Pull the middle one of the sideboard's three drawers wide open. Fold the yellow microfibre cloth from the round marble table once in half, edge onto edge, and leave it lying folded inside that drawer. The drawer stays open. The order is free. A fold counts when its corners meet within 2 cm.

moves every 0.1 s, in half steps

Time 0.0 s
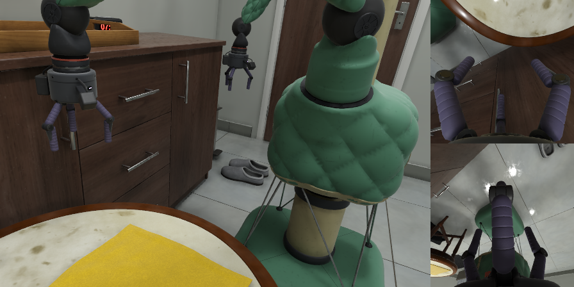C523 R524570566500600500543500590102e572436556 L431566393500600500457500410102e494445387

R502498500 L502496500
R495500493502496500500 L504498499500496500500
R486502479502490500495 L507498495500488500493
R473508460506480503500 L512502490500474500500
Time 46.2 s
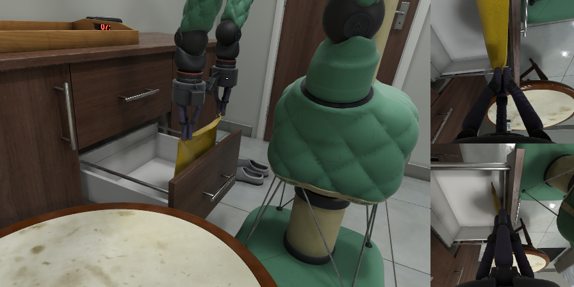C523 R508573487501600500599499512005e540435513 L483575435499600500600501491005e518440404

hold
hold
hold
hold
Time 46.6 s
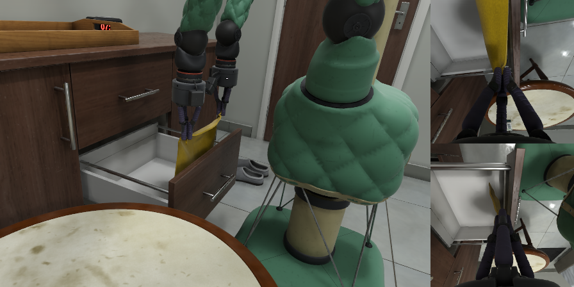C523 R508573487501600500599499512005e540435513 L483575435500600500600500491005e517440404

hold
hold
hold
R500512502 L500512502
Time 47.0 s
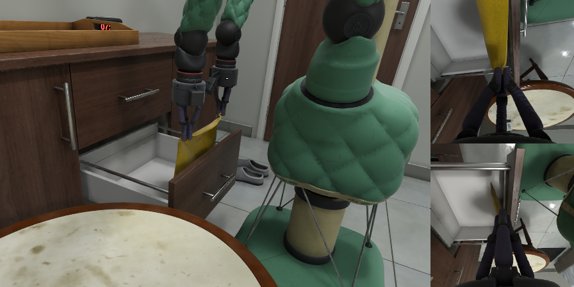C523 R508573487501600500599499512005e540435513 L483575435500600500600500491005e517440404

R495528503 L495526503
R484544509 L486542508
R471548515 L471548513
R453540523 L455538522
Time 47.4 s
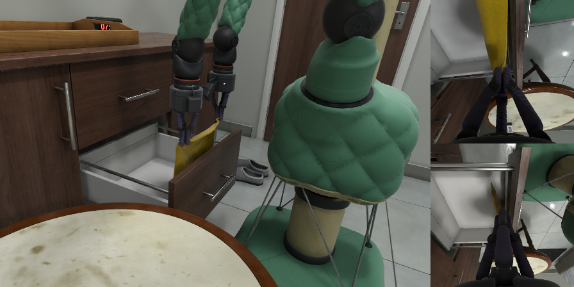C523 R506578488501600500599499512005e537440514 L481581436500600500600500491005e514444405

R439526531 L441526529
R430516535 L430514533
R428512537 L428512537
R428520535502502502500 L428518535502500502500
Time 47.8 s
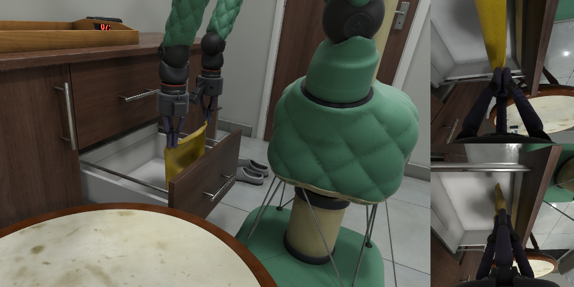C523 R496582493501600500599499512005e532446516 L472585441500600500600500491005e507450409

R430530535503502505500 L430528535501500504500
R435548532505500507500 L435542532503500507500
R439560529504500509500 L439556529504500509500
R444570528504500511500 L444566528504500511500
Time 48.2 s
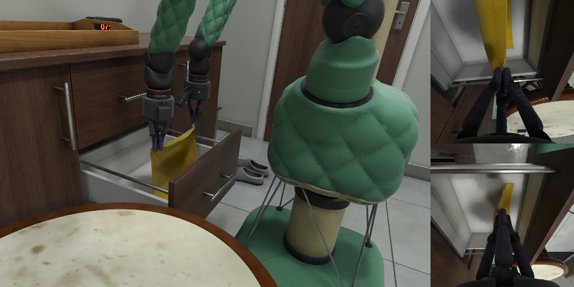C523 R485589498499600501599501512005e528454518 L461591446498600501600502491005e500457413

R446574526506500513500 L446572526506500513500
R448574525506500513500 L448572525506500513500
R451574523506500511500 L450570525506500513500
R453572523504500511500 L451568523504500511500
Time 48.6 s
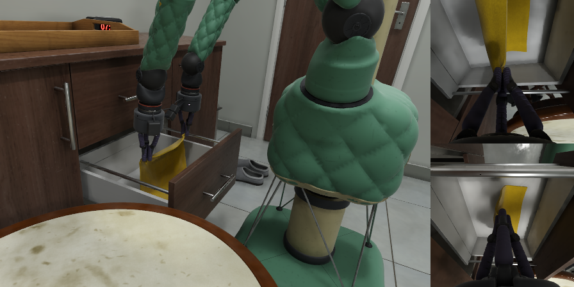C523 R477601501494600504599506512005e523466519 L453602450492600504599508491005e495468417

R455570524504500509500 L453566523504500511500
R459562521502500509500 L457558520
R466550516503500507500 L466546518503500507500
R480530510 L477528512
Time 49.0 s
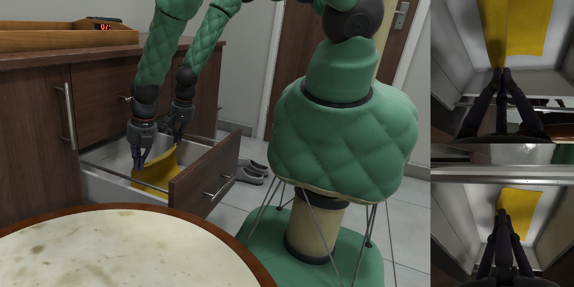C523 R470611505490599505599509512005e520477520 L446612453488599505599512491005e492479420

R489514506 L489512506501502504500
hold
hold
hold
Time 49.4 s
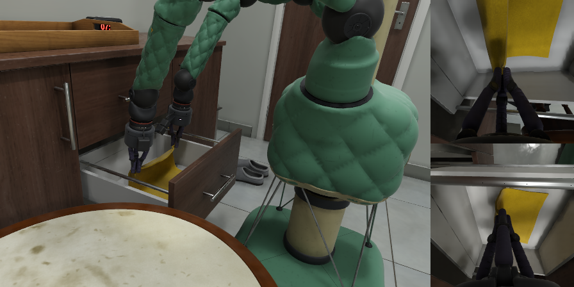C523 R469613505489599506599510512005e520479520 L444614454487599506599514491005e492481420

hold
hold
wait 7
R504498499 L502498498
R513508494 L511508494
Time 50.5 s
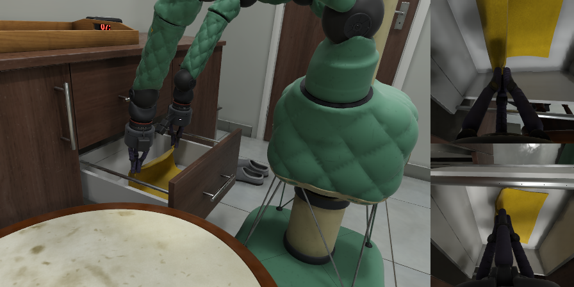C523 R469613505489599506599510512005e520479520 L444614454487599506599514491005e492481420

R525518488 L523520486
R539534479 L537534477
R548544473e496532489 L546544470
R555552470 L553550467
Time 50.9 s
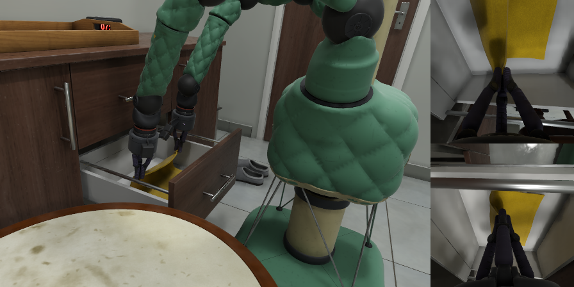C523 R473618503489599506599510512005e520482518 L448619451487599506599514491005e493484419

R557554468 L557554466e516536481
R559554469498500498500 L555552466497500493500e505538485
R557552470497500495500 L557552468492500486500e489536492
R552550471494500489500 L554550472488498477500
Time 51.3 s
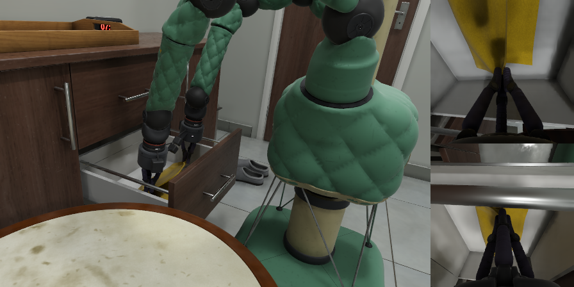C523 R482626498490599505599509512005e520487516 L457627446489599505599511491005e495489416

R552548475491500482500 L550546475485500473500
R547542478492500480500 L545538478487500473500
R545538480491500482500 L540530481488500475500
R540528481494500487500 L538524483
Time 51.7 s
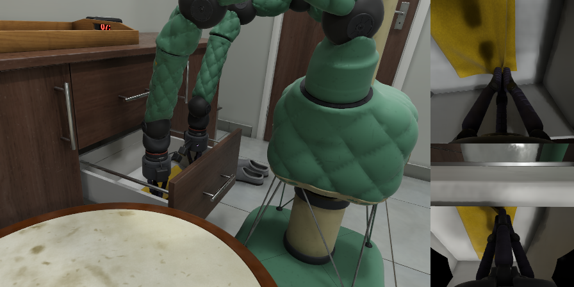C523 R489634494499600501599501512005e519493516 L464634442503600498599497491005e490495417

R538522483 L534518484
R527512489 L525512488
hold
R507500497
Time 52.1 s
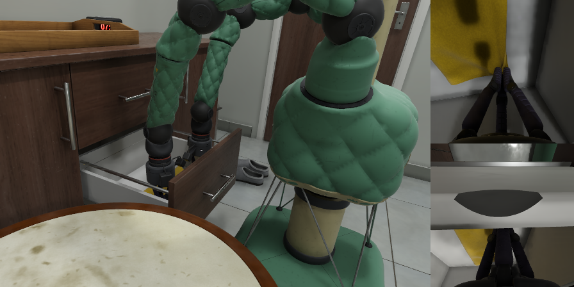C523 R493637492502600500599498512005e519496515 L468637440507600497599493491005e490497416

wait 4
L502496500
R502498502500500500520 L502496500500500500520
hold
R502496502
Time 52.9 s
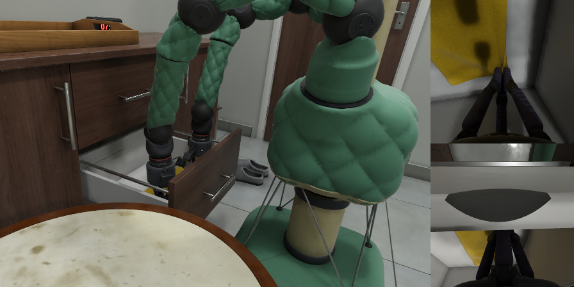C523 R493637492502600500599498512005e519496515 L468637440507600497599493491005e490497416

R502496500
hold
hold
hold
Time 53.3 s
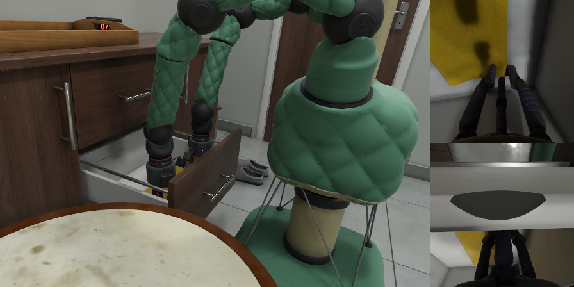C523 R493637492503600500599498512025e519496515 L468637440507600497599493491025e490497416

R502496500 L500494500
R502494500
R502492500 L500490500
R502490500 L502488500
R500478500 L500476502
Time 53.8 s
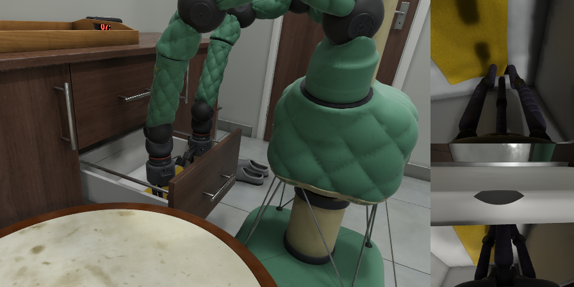C523 R493636492503600500599498512025e519495515 L468636440507600497599493491025e490496416

R498462502 L500462502
R495434503 L495434503
R493406505 L493406505
R491382506 L491382506
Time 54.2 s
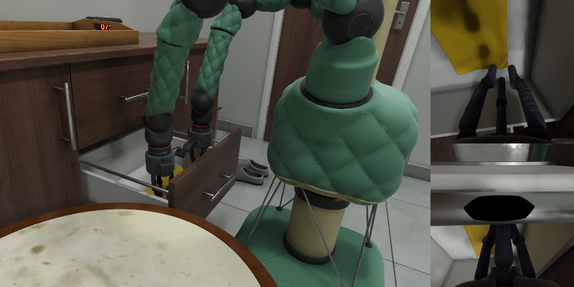C523 R492627492502600500599498512025e519488516 L467627440507600497599493491025e491489416

R491368506 L489368506
R491360506 L489360506
R491358506 L489358506
R489356506 L489356506
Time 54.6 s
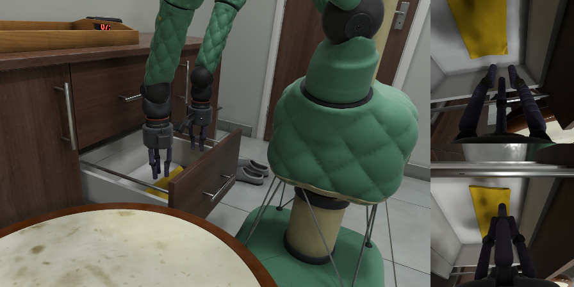C523 R491606493502600500599498512025e522469516 L465606441506600497599494491025e494472414

R491358506 L491356506
R489360506 L491358506
R491364506 L491362506
R491380504 L493380507
